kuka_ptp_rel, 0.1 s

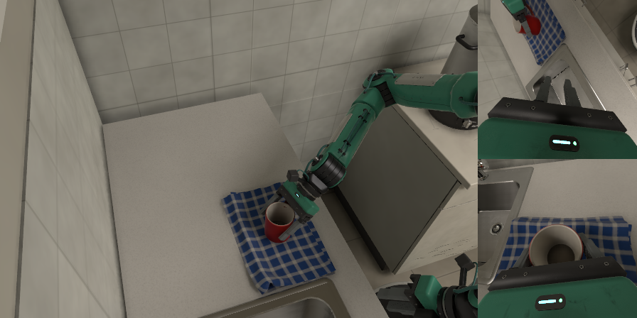R joints 6 59 -30 118 21 -44 41, 563 -331 63, 75 17 -64, 22 -98 0, 85. L joints 108 20 -130 134 25 -46 5, 434 -20 175, 42 -52 -75, -45 60 -66, 28. Torso joints 793. Camera 835 175 973, -21 -63 -75, -95 31 1

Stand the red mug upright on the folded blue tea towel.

R: GRIP(109.8)
